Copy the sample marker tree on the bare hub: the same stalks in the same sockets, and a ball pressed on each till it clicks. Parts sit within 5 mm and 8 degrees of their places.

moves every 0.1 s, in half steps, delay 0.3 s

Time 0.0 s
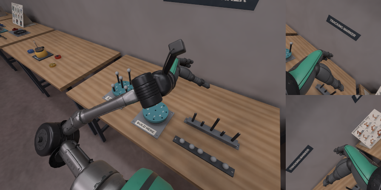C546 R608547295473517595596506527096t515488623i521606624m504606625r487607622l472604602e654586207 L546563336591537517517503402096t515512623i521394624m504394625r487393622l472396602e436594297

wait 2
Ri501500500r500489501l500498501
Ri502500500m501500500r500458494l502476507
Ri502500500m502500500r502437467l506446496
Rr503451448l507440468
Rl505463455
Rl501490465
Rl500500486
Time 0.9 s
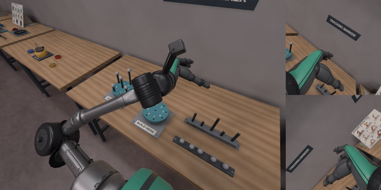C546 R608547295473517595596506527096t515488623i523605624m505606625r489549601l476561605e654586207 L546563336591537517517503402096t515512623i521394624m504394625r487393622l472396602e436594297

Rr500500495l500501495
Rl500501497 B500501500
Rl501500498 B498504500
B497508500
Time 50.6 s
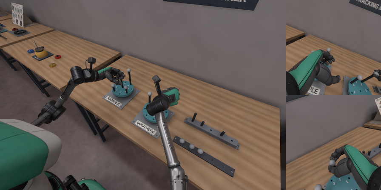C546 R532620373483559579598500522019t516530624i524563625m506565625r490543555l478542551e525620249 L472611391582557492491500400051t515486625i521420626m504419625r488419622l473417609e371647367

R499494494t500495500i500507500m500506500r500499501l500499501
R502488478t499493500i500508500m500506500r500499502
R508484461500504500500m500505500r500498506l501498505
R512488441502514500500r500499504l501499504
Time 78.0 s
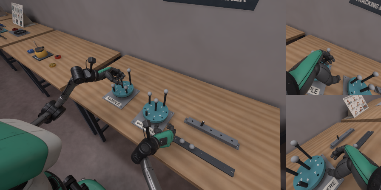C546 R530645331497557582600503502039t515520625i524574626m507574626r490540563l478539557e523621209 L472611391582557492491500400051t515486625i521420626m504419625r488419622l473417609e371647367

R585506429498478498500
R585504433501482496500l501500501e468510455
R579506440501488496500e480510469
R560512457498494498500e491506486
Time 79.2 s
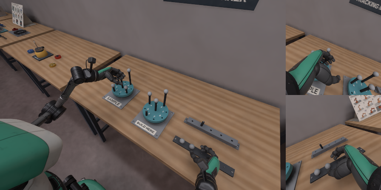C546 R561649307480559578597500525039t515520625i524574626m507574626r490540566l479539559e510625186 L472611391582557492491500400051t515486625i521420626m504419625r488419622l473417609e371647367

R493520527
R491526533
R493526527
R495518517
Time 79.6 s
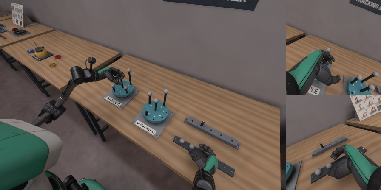C546 R561651309480559578597500525039t515520625i524574626m507574626r490540566l479539559e511625188 L472611391582557492491500400051t515486625i521420626m504419625r488419622l473417609e371647367

R496510507
hold
hold
R500498500t500504500i500495500m499496500
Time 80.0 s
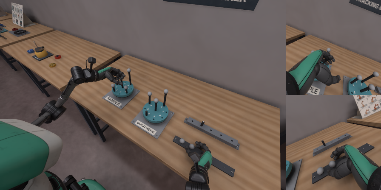C546 R559656314480559578597500525039t515520625i524574626m507574626r490540566l479539559e514624192 L472611391582557492491500400051t515486625i521420626m504419625r488419622l473417609e371647367

Rt500509500i500493500m499491500
Rt500511500i500493500m500494500
Rt500505499i500493499m500494499
Ri500497499m500498499
Rt500504499i499497499m500496499
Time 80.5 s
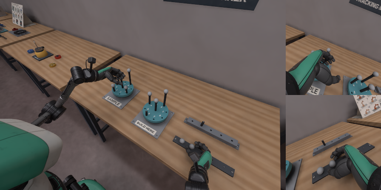C546 R559656314480559578597500525027t515526625i524568626m506568626r490540566l479539559e514624192 L472611391582557492491500400051t515486625i521420626m504419625r488419622l473417609e371647367

Rt501510498i499496499m500495499r500500497l500500498
Rt501511497i499495499m500495498
Rm500494498r500500497l501500497
Rm500493498r500500497
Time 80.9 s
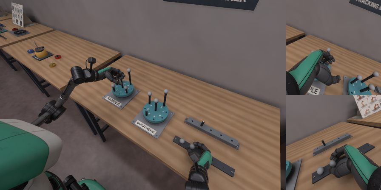C546 R559656314480559578597500525020t515529624i524564625m506565625r490540566l479539559e514624192 L472611391582557492491500400051t515486625i521420626m504419625r488419622l473417609e371647367

R500496500t500507498m500494498l501500498
R500480500r500500497l500500498
R498462502l500500498
R484456511i500498499r500501497l500500498
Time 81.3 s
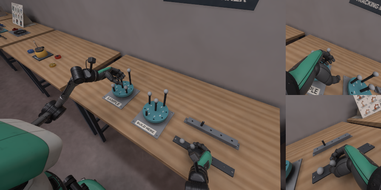C546 R559656314480559578597500525017t516531624i523562625m506565626r490540562l479539556e514624192 L472611391582557492491500400051t515486625i521420626m504419625r488419622l473417609e371647367

R467460524
R442464544r500501498l500501498
R423468560500502500500
R413470566
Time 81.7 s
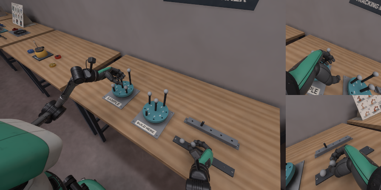C546 R558650315480559578597500525017t515531624i523562625m507565625r490540559l479540554e514624192 L472611391582557492491500400051t515486625i521420626m504419625r488419622l473417609e371647367

R411472568500502500500t500508498i499497500r500501499l500501499e531482557
R411474568500502500500t500510498m499494498
R409472570502502500500t500508498r500501499l500501499
R409478570500502500500r499501499
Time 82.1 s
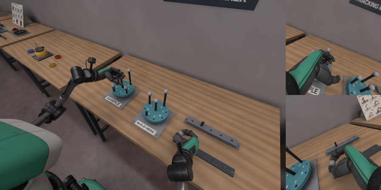C546 R541642328481559578597500524017t515531624i524562624m507565625r490541557l479541552e520621202 L472611391582557492491500400051t515486625i521420626m504419625r488419622l473417609e371647367

R411476570500502500500t500507498m500495498e522476594
R411478568500502500500e515472597
R418482563e506470595
R435488550e501482576
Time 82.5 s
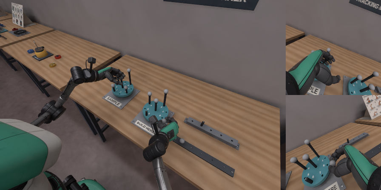C546 R525637341482559579597500522017t515531624i523562625m506564625r490542556l478542551e524618215 L472611391582557493491500400051t515486625i521420626m504419625r488419622l473417609e371647367

R457498532e498490553
R480506516
hold
R498502500
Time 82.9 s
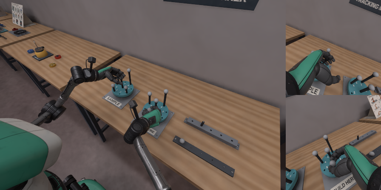C546 R507634355483559579598500521017t515530624i523561625m506564625r490543556l478542551e526613236 L472611391582557492491500400051t515486625i521420626m504419625r488419622l473417609e371647367

R498500498
hold
R500500500
R500504500
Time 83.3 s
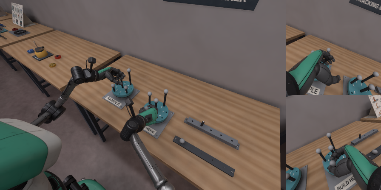C546 R506634357483559579598500521017t515530624i523561625m506564625r490543556l478542551e526612238 L472611391582557492491500400051t515486625i521420626m504419625r488419622l473417609e371647367

R500508500
R500510500t499507498
R500514500
R500518500
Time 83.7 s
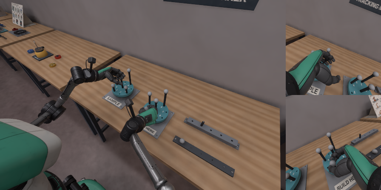C546 R505635357483559579598500521017t515530624i523561625m506564625r490543556l478542551e526613238 L472611391582557492491500400051t515486625i521420626m504419625r488419622l473417609e371647367

R500516500t499509498i500496499
Rt499507499i500497499
Rt498508498i499496498
Rt498510497i499495498m500494498
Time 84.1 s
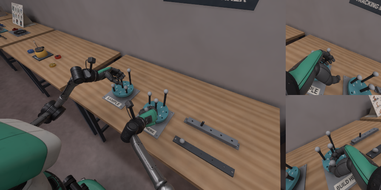C546 R506637357483559579598499521017t515531624i523562625m506564625r490543556l478542551e526614238 L472611391582557492491500400051t515486625i521420626m504419625r488419622l473417609e371647367

Rt499508498i499496499m500496499
R500504500t500502500i500499500m500499500
R500502500t500499500i500501500m500501500
R500500500t500498500i500501500m500501500
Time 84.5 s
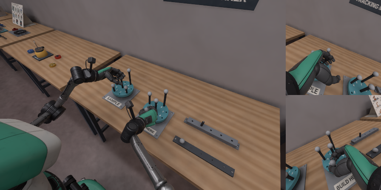C546 R505637357483558579598499521016t515531624i524562625m506564625r490543556l478542551e526614238 L472611391582557492491500400051t515486625i521420626m504419625r488419622l473417609e371647367

Rt500498500i500502500m500502500
R500496498t500497500i500502500m500503500
R501494494t500494500i500507500m500506500r500499501l500499501
R504488478t499492500i500508500m500506500r501497503
R510484461r500498506l501498505
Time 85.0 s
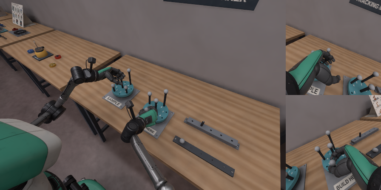C546 R506638357483559579598500521021t516529624i524564625m506566625r490543556l478542551e526614238 L472611391582557492491500400051t515486625i521420626m504419625r488419622l473417609e371647367

R520488451502504500500i500503500m500502500r500500505l501499503
R534498452t500504500i500497500m500496500r500500507l501499507
R559508459502506500500t500506500i500496500m500495500
R582512467502510500500i500495500m500495500
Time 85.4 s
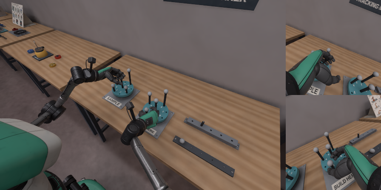C546 R507636352483559579598500521035t515522624i524572625m506572625r490540559l478540553e526614233 L472611391582557492491500400051t515486625i521420626m504419625r488419622l473417609e371647367

R597512474502514500500t500501500i499500500m500499500
R600514477504514501500t500504499i499498500m500497499r500500499l500500499
R600514477504516501500t500501500i500498500m500498500r500501500l500499500
R602514479504516499500t500502500i500499500m500498500r500500499l501500500
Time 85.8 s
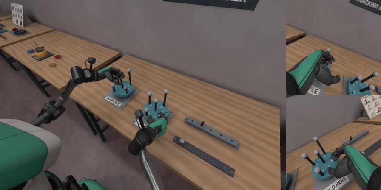C546 R518636344487557581599499516027t515526624i524569625m506568625r490540566l479539560e525617221 L472611391582557492491500400051t515486625i521420626m504419625r488419622l473417609e371647367

R602512479504516499500t500506499i500497499m500497499r500500498l500500499
R602514479504516501500t500501500i500499500m500499500r500500501l500501500e497500485
R602514481506516501500t500498500m500501500r500500501l500500501
R602514481504514499500t500497501l500500501
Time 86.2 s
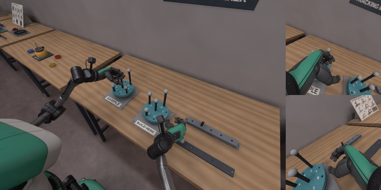C546 R540639339496555583600499505023t515528624i523567625m506566625r490540566l479539559e524620214 L472611391582557492491500400051t515486625i521420626m504419625r488419622l473417609e371647367

R597516483502512498500
R590514487502508500500
R568514497502506500500
R544512505
